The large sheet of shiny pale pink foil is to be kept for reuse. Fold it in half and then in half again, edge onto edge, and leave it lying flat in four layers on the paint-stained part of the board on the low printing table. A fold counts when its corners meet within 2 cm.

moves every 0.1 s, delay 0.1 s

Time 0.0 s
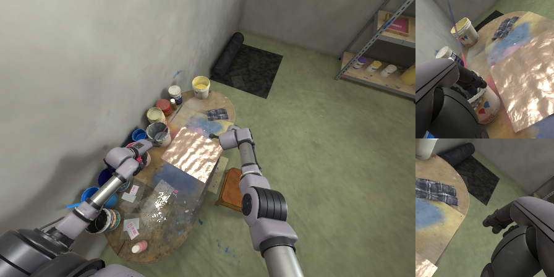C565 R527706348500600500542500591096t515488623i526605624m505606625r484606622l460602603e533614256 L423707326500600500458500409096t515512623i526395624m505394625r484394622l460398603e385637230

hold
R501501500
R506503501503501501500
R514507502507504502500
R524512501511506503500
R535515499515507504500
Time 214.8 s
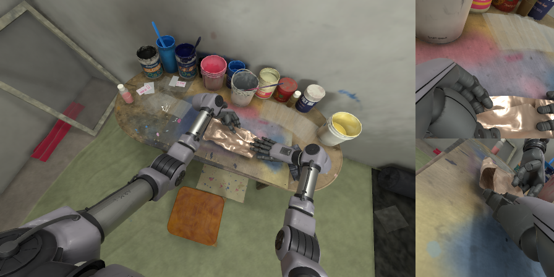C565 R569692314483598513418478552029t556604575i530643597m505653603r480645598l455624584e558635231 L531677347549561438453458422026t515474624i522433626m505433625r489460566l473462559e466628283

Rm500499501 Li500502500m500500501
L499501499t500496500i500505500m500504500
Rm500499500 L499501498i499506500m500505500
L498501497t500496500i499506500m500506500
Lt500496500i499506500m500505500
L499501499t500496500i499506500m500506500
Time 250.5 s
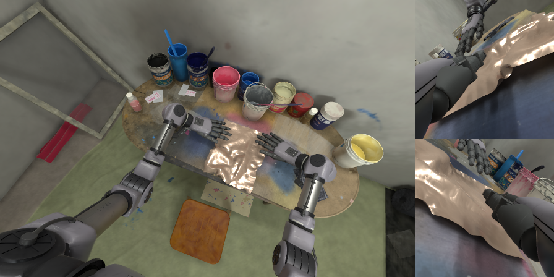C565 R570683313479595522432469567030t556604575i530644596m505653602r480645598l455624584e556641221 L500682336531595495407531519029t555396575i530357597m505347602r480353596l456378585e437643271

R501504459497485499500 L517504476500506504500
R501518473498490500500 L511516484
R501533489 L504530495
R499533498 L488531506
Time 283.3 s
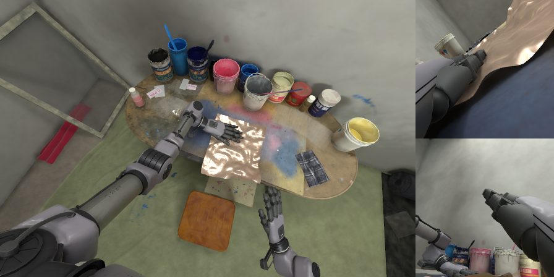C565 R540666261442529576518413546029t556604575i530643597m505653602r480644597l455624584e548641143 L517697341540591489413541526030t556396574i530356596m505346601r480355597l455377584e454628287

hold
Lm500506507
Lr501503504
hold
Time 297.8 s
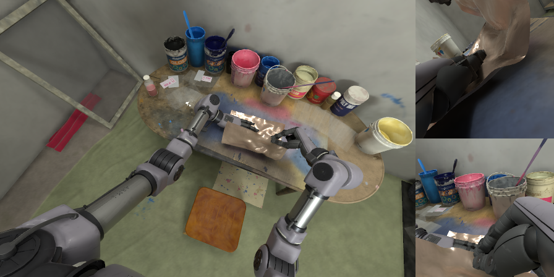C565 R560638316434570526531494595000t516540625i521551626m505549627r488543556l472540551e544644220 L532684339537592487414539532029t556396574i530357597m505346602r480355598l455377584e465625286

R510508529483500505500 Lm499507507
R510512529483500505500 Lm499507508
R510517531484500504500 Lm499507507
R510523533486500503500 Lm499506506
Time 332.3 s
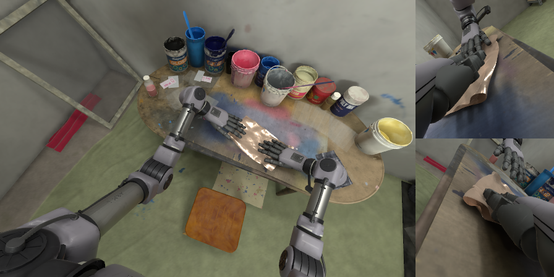C565 R572682305479596519427471562030t555604574i530644596m505655600r480645597l456622585e560642215 L514670339524597491410526536029t555396574i530357597m505348603r480355598l455377584e455634280

R486507481497514498500m500491509r500497504 L512502492499490497500
R485507483497514498500i500496504m500491510 L512502493500489497500
R485506484497514498500m500491510 L512502493500489497500
R484507483496514498500m500490510 L512502492499490497500
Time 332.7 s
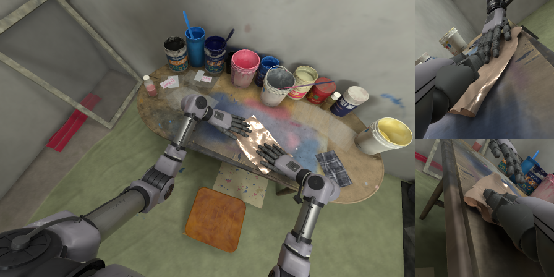C565 R567682300483596524442471576030t555604574i530643597m505655600r480645597l456622585e550649203 L520671337530595494407530521029t555396574i530357597m505347602r480355598l455377584e456638273

R483507484496515499500m500490510 L512502492499490498500
R483507485496514498500 L513501492499490498500
R485507486496513498500 L512501493500490498500
R487507488496511499500m500490511 L509502493500492498500
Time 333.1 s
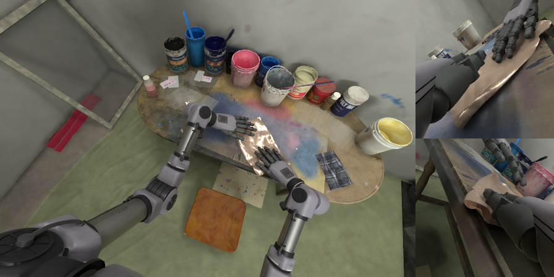C565 R562682295488596527460471587029t555604574i530642597m505654601r480644598l456622585e536652195 L526671335534594498406534506029t555396574i530357597m505347602r480355598l455377584e459641265

R490507490496507499500i500498503 L506502495500495498500
L502501497500498499500
Rm500489511 L500500499
hold
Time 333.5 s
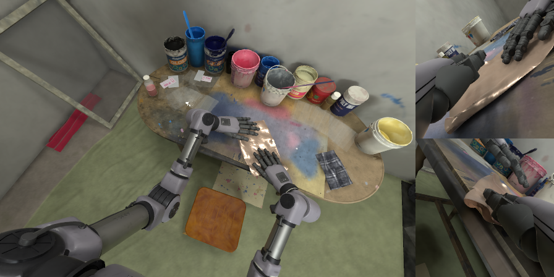C565 R558682293491595528471470591030t555604574i530643597m505655601r480645598l456622585e527651192 L529672333536593500407536499029t555396574i530357597m505347602r480355598l455377584e461643261

hold
R498507496495500499500m500489511
Ri500498502r500497502
Rm500488511
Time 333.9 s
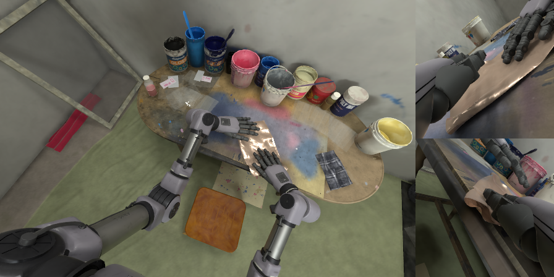C565 R558682293491595529471470591029t555604574i530643598m505654601r480644598l456622585e527651192 L529671333536593501407536499029t555396574i530357597m505347602r480355598l455377584e461643261

Rr500498502
hold
Ri500498502m500488512
hold
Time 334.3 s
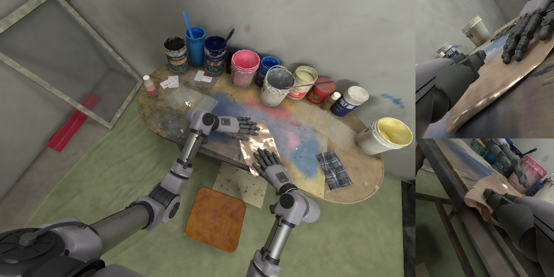C565 R558682293491595528471470591029t555604574i530643597m505654601r480644598l456622585e527651192 L529671333536593501407536499029t555396574i530357597m505347602r480355598l455377584e461643261

Ri500498502
hold
Rm500487513r500499502 L499502499500499500500
L499510498500498500500
Ri500499502 L498519496500498500500
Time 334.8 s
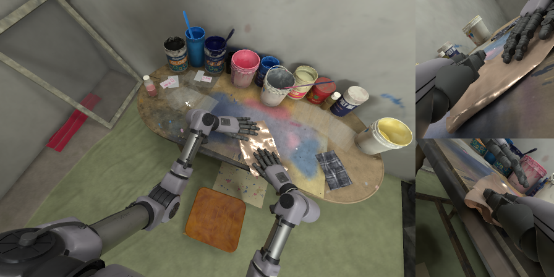C565 R558682293492595528471470591029t555604574i530643597m505654601r480645598l456622585e527651192 L529672334536593501407536498029t555396574i530357597m505347602r480355598l455377584e461643260

Rr500499501 L498525495500498500500
R499505496m500486513r500499500 L498525497500498500500
R499499496i500499500m500486514 L499522498
R498493496i500500499 L499518499
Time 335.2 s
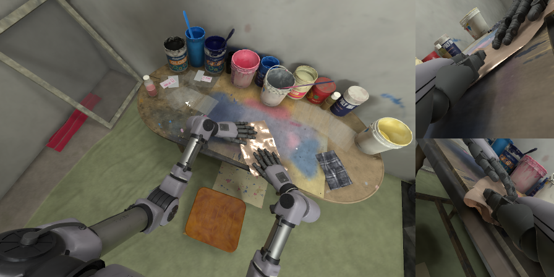C565 R558681293491596528471471591029t555604574i530643598m505654601r480644598l456622585e527651192 L528682333536593502407536495029t555396574i530357597m505347602r480355598l455377584e459644258

R498488497 L499511498
R500484497r500501499 Li500501502m500502503
R505480492500500502500m500495504 L499505500499503502500r500503503
R510478485503501505500m500502498 L499504501499507502500i500503504m500504505
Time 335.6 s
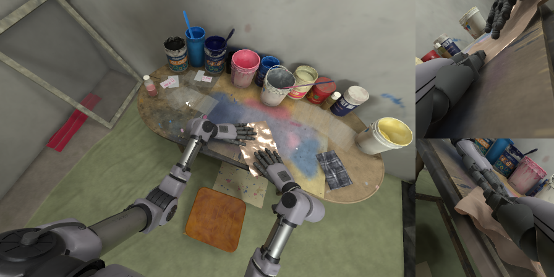C565 R558676292492596526471473592022t555604574i530641600m505641614r480644598l456622585e526651194 L529684333538593502408538496032t555396574i531355594m505344598r480353595l455377584e458644259

R512476478504501508500m500508493 L499504501500510502500t501500500i499504505m500505506r500504504
R511475476505501509500m500509491 L499504500499510502500i499504505m500505506r500504504
R506481478506501511500m500508492 L498504500499508503500i499504506m500505506r500504504
R501488482507501512500m500505494 L498505499500507503500m500505506
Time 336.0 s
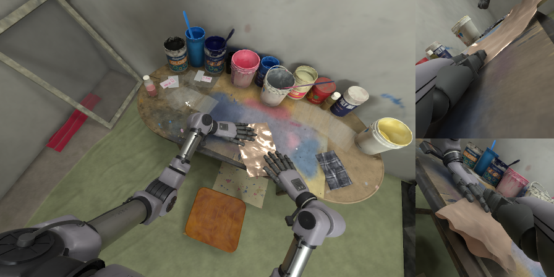C565 R562665284482593532475464590026t555604574i530641600m505649606r480644597l456622585e538652182 L528684334538592497408538507031t556396574i531355595m505345600r480354596l455377584e458642265

R498492483507501512500 L498505498500506503500t499500500i499505505m500505506r500504504
R497493483507501512500 L498505498499505503500i499505506
R497494482507501512500 L498506498499505503500r500503504
R496495483507501512500 L498506498500506503500
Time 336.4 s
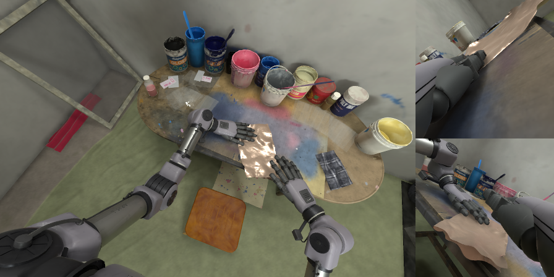C565 R561661278467585542484451586028t555604574i530641600m505653602r480644597l456622585e551648165 L529684335538592495409539514030t555396574i530356596m505346601r480355597l455377584e458640269

R496496483508502511500 L498506498500506504500i499504504m500506506r500503505
R496498483508501511500 L498506498500506504500
R496500482507501511500 L498506498500506503500
R495501482507501512500 L499506498500506503500i499505505
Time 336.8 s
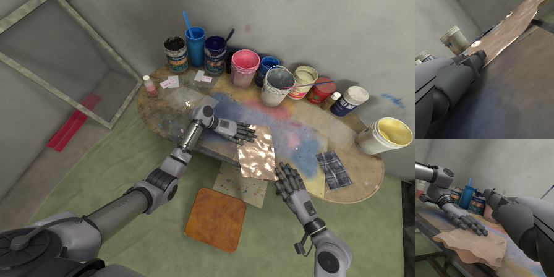C565 R559659271456573551494440580028t555604574i530641600m505653602r480644597l456622585e560641151 L529684335538592492410539521030t555396574i530356596m505346601r480355597l455377584e459637273

R495503482507501512500 L499506497500506504500i499505505m500506506
R495505482507501511500 L498506497500506504500r500504503
R496506482507501512500 L499506497500506504500r500503502
R495505483506501512500 L499506497500506504500i499505505m500506507r500503502
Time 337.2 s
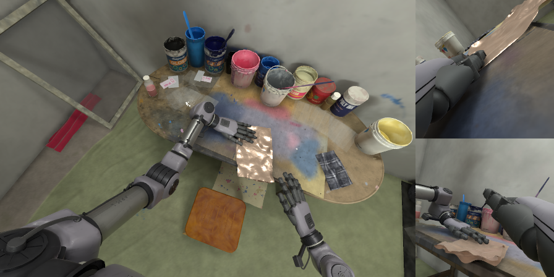C565 R557660265446560560506432573028t555604574i530641600m505653602r480644597l456622585e569632141 L529684336538592489412539527029t555396574i530357597m505347602r480356598l455377584e460634277

R496505485505501510500 L498507497500506504500m500505506r500504503
R497503488505501508500 L498507497501505504500r500502500
R498501492503500505500 Li499503504r500504502
Lr500501498
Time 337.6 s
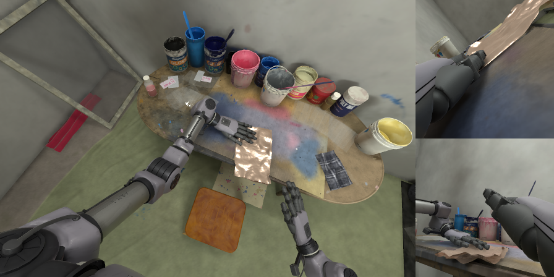C565 R556661260441547565517428568028t555604574i530641600m505653602r480644597l456622585e573628138 L529684336537592487414539533029t555396574i530357597m505347602r480356598l455377584e461631281

Lm500505505r500500498
Lr500502501
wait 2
Li499505506r500501502
R498500499 Lr500501503
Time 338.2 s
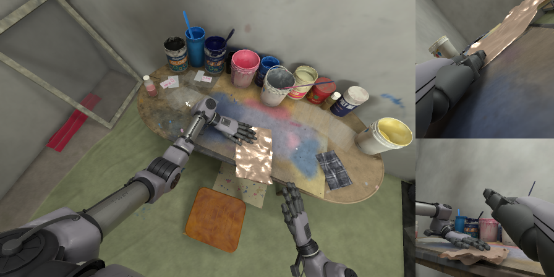C565 R556661259440547565517428568028t555604574i530641600m505653602r480644597l456622585e573628138 L529684336537592487414539533030t555396574i530356596m505346601r480357596l455377584e462631281

Lm500506507
Lr500503504
Li499506506r500501502
hold
hold
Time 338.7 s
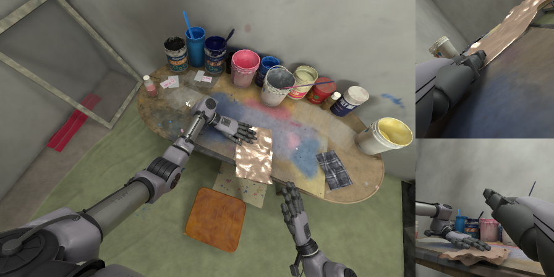C565 R556661260440547565517428568028t555604574i530641600m505653602r480644597l456622585e573628138 L529684336537592487414539533030t555396574i530357597m505346602r480356597l455377584e462631281

Ri500500499
Rt504497502i500498502m500500501
Rt520478513i499490509m500493507r501490510l501498502
Rt521449532i498481515m500481516r505446523l505479514 Lm500506506
Rt497422545i497472518m500464521r509406501l513437513
